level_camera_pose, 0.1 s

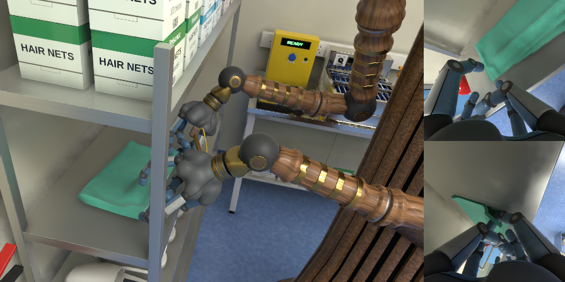R -53 593 849, -56 77 -30, 47 0 -88, 0, tips 0 34 122, 11 0 179, 0 54 179, -6 0 174. L -66 561 615, -75 65 16, 21 0 98, 18, tips 0 -34 122, 45 0 179, 0 -72 179, -17 0 179. Camera 1571, 6 54 84, 99 -12 0
R487648462444577470547500412000t500500500i500500500m500500500r500500500 L483640404425565516521500598018t500500500i500500500m500500500r500500500

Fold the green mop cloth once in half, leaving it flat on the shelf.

R488648462444576466551500414001i484500490r506499497
